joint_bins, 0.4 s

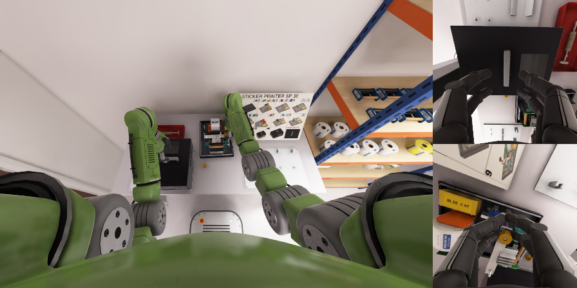R joints -14 21 29 49 137 123 -53, 584 -73 106, -1 -1 -100, -92 -40 1, 0, tips 18 -5 147, 18 7 146, -18 19 146, -18 -18 147. L joints 10 -38 82 71 116 152 -73, 408 253 197, 0 0 -100, 100 0 0, 46, tips 18 31 147, 18 -31 147, -18 -31 146, -18 31 147. Torso joints 847. Base. Head 0 60. Camera 100 1 827, 50 0 -87, 0 -100 0

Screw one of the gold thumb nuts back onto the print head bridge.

128 128 128 128 128 128 128 0 128 145 113 128 104 106 128 102 108 128 154 108 128 128 128 128 128 128 128 94 128 128 128 128 128 128 128 128 128 128 128 128 128 128 128 128 128 128
